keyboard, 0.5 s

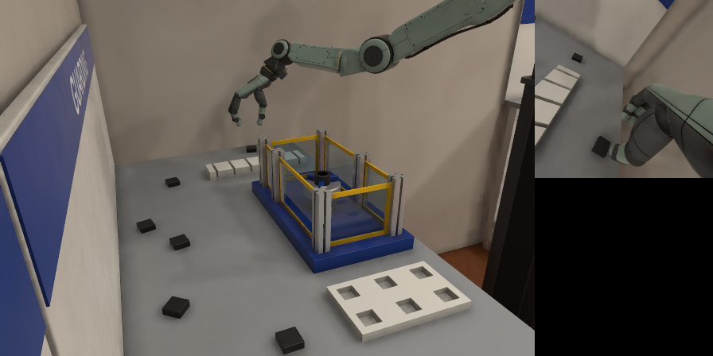R -79 417 1441, -3 100 0, -100 -3 -4, 52, tips 19 21 149, 27 92 150, 5 92 150, -16 93 145. Base. Camera 532, -1 41 91, 100 4 0

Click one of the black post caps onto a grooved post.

> f44
